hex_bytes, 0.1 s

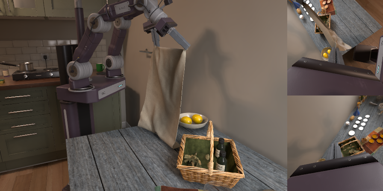R 178 32 863, 68 69 -27, -43 8 -90, 3. L 72 37 1134, 12 90 -42, -85 31 42, 2. Camera 1297, 0 27 96, 100 1 0

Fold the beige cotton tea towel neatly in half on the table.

8737A77F780C83D7FEF507C57A67AF82D81A7FBFFF
